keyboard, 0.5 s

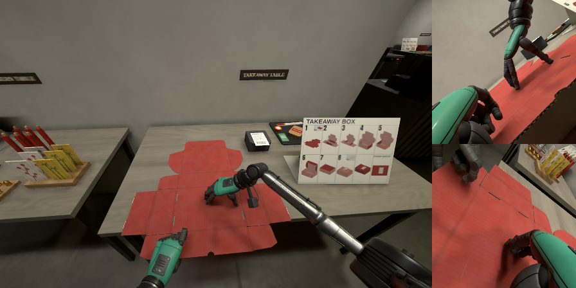R 26 572 329, -3 100 1, -99 -3 10, 96, tips 15 -13 123, 21 106 124, 4 106 126, -13 107 122, -28 104 102. L -104 577 183, 15 82 56, -22 58 -79, 20, tips 17 -23 107, 17 -71 108, 6 -44 74, -10 -40 66, -22 -39 60. Base. Head -5 35. Camera 1367, 0 63 78, 100 -1 0

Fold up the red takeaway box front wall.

R> middle -1 1 0 L> r24 w8 x1 thumb 0 1 -1
